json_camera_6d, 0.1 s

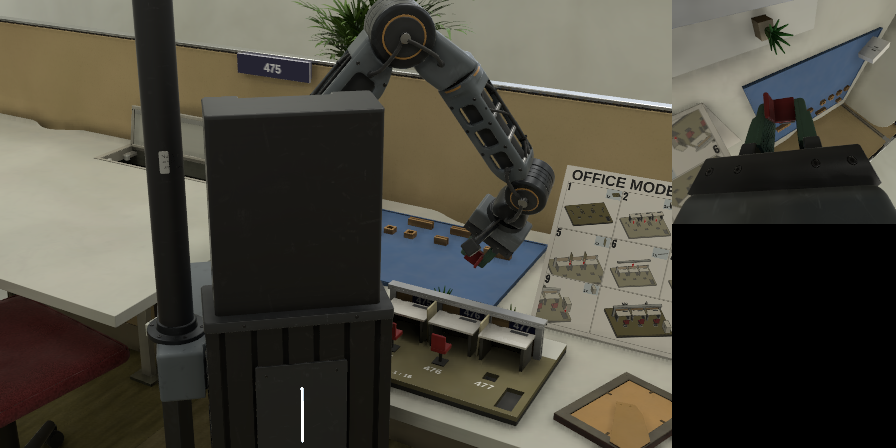R 254 48 1604, -33 58 74, -80 -59 11, 27. Base. Camera 812, 0 -92 -39
{"arm": {"position": [0.254, 0.048, 1.604], "rotation": [-0.502, 0.560, -0.659, -0.801, -0.589, 0.108], "gripper": 0.027}, "base": [0.000, 0.000, 0.000]}

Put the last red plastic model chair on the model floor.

{"arm": {"position": [0.252, 0.064, 1.560], "rotation": [-0.708, 0.337, -0.621, -0.597, -0.755, 0.271], "gripper": 0.000}, "base": [0.000, 0.000, 0.000]}
